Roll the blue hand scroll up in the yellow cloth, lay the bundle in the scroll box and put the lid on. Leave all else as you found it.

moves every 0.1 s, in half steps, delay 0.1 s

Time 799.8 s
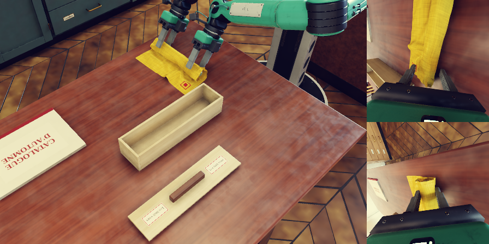C550 R487727530458582461559558556039e462661628 L516726499459583462561556556061e600643461

L496510494497498503497
hold
L495508496498500504497
hold
L497508497498500504497
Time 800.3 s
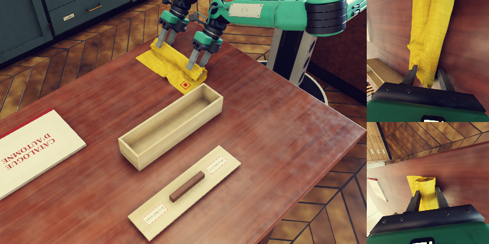C550 R487727530458582461559557557039e462661628 L516726499459583462561556556055e600643461

hold
L497506497498500504497
hold
L499504497499500502497
hold
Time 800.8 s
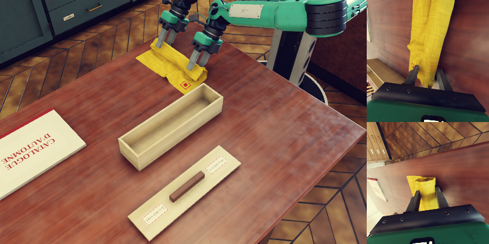C550 R487727530458582461559557557039e462661628 L516727499459583461560556556045e600644461

L499502497499500502497
hold
R500500500500500500500 L500500500499500502497
hold
L500498500499500502497
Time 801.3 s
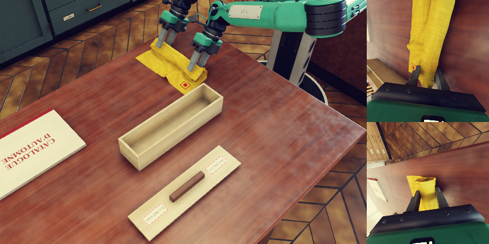C550 R487727530458582461560557556039e462661628 L516727499458582461560557556039e600644461

hold
L500500500499500502497
hold
hold
R500498500501500498500 L500498500501500498500
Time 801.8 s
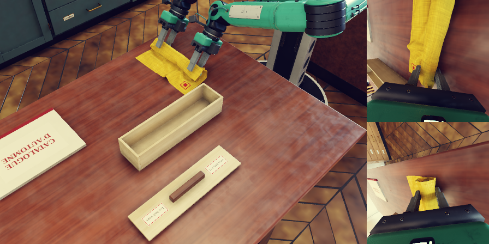C550 R487727530458582461560557556039e462661628 L516727499458582461560557556039e600644461

R500496500503500497500 L502496501503500497500
R502494501507500494500 L502494501507498494500
R503492499510500491500 L503490499510498491500
R503490499512500487500 L502488501512500487500
R504488502515500485500 L502488501514500486500
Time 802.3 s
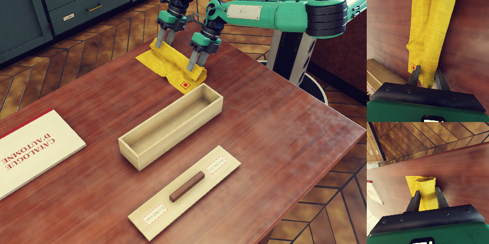C550 R486726530465588467564548560039e462659627 L516726498465588467564548560039e601644460

R502490501516500483500e499482487 L502490501518500483500
R502494501516500483500 L502492501518500482500
R502496501518498483500 L502496501517500481500
R502496501518498482500 L502498501516500483500
R503496499517500481500 L502496501518500483500
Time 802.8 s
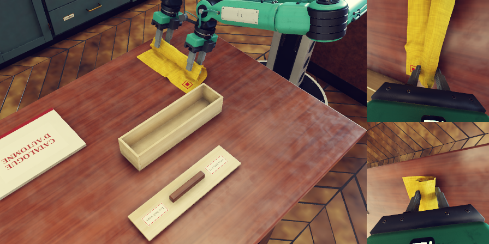C550 R486725530483597484571523567039e461656624 L515725499483597484571524566039e601647459

R504496500517500481500 L504496502518500482500
R504496500518500482500 L504498502517500481500
R502498501518500482500 L502498501517500481500e488516508
R502498501517500481500e498494473 L500498500518500482500
R502496501516500483500 L502498501518500482500
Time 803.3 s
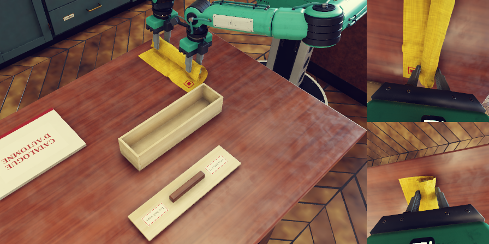C550 R486725530501600501573499568039e461654618 L515725499501600501573499568039e599651460

R502498501518500483500 L502498501518500483500
R502500501518500482500 L502498501516500483500
R502496501517500481500 L503498499517500481500
R502496501516498483500 L503498499517500481500
R503496499518498483500 L503498499518500482500
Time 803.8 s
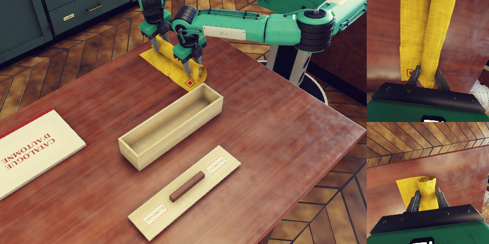C550 R486725530517597516571477567039e460654611 L515725498517597516571477566039e595657463

R503498499518500482497 L503498499518498482500
R502500501517500481500 L502500501517500481500
R500502500516500483500 L502502501516500483500
R502504501516500483500 L502504501516500483500
R503504499515500485500 L503504499515500485500
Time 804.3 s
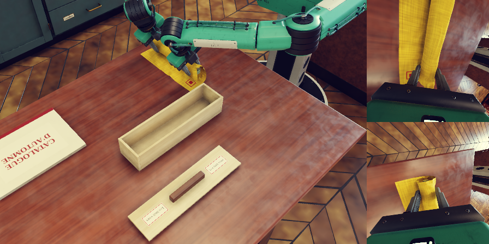C550 R486726530534589532565454561039e460657603 L515725498533589531565454561039e589665469

R500504500512500487500 L502504501512500486500
R502504501511498489500e503504473 L502504501511500489500
R502504501508498492500 L502502501508500492500e483510521
R502502501504500495500 L504500500504500495500
L502498501501500498500
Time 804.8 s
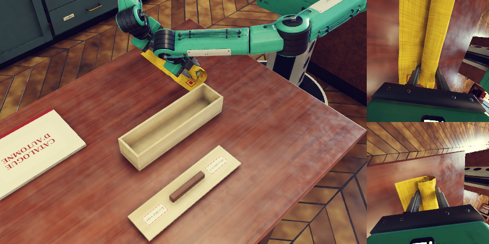C550 R486726529542582540559442556039e461658598 L515727498541582539560443556039e585668473

R504502502
hold
hold
R502500501499500502509
R501496498499500502521
R499494497
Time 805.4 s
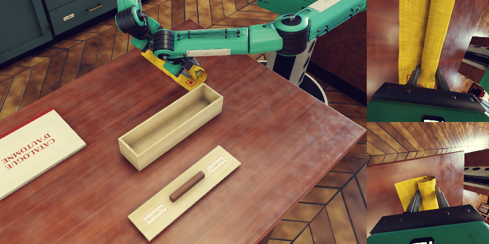C550 R486726529542582540560442556050e461657598 L515727498542582539560443556039e585668474

R497496497499500502516
R497490497497500503500
R497494497493500506500
R499492497488500514500
R502494501483500519500 L504496502500500500497
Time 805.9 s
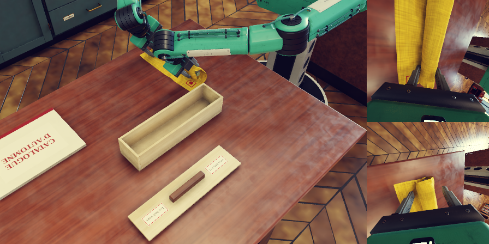C550 R484724528539585536562447558075e460656600 L515727498542582539560443556039e585668474

R505496504480500522500
R505498504477500525500
R503500503477500525500
R504500502477500525500
R504498500477500525500
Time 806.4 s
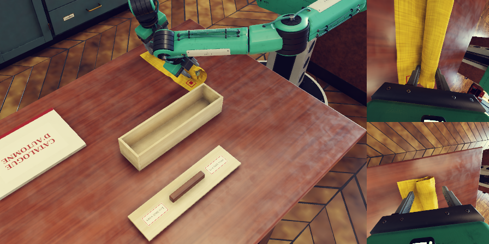C550 R485724529518597518571475566075e460654611 L515727498542582539560443556039e585668474

R504496502477500525500
R504498502477500525500e502494531
R506498502477498525500
R504498502477500525500
R504500502477500525500
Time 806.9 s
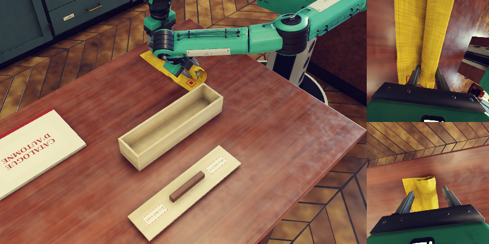C550 R486724529494600495572508569075e461654620 L515727498542582539560443556039e585668474

R503500503477500525500
R505498504477500525500
R505498504477500525500
R506498502477500525500
R506498502478500521500
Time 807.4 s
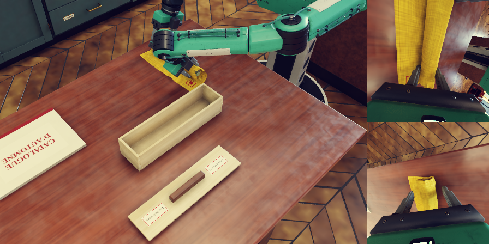C550 R486725530469590471566543562075e462657627 L515727498542582539560443556039e585668474

R504498502481500520500
R504498502487500516500
R504500500492500510497
R501502498496500505500
R499506497499500502497
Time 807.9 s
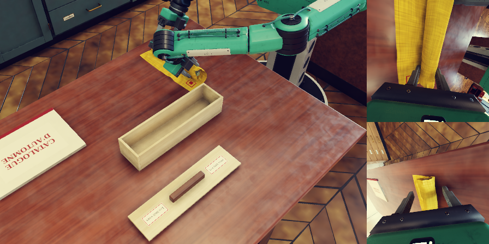C550 R486725530458582461560557556072e462659628 L515727498542582539560443556039e585668474

R497506497
R497506497500500500497
R497508497e499498497
R497508497499500502497e498496495
R495510496
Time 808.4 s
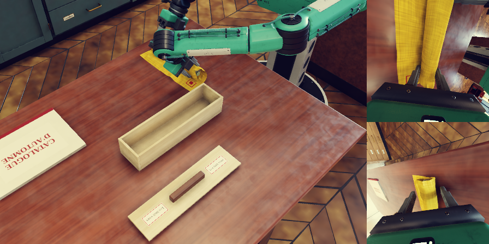C550 R486726530458582461560557557062e462659628 L515727498542582539560443556039e585668474

R493512495497500501497
hold
R494510493499500502497
hold
R494508493497500503497
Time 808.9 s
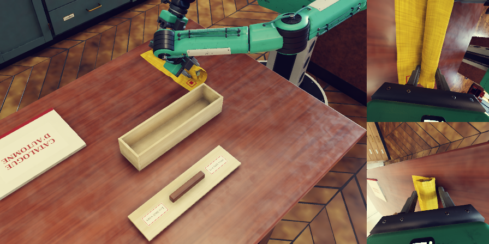C550 R486726529459583462560556557056e462659627 L515727498542582539560443556039e585668474

hold
R495506496497500503497
hold
R497504497497502501497
hold
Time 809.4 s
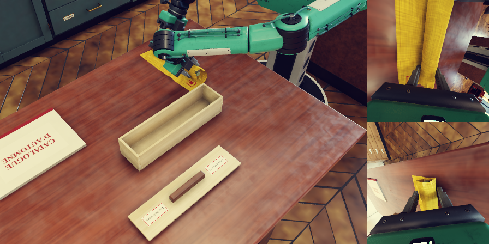C550 R485727529459583461560556557047e462659628 L515727498542582539560443556039e585668474

R499504497498500504497
hold
R501502498497500501497
hold
R501500498499500502497
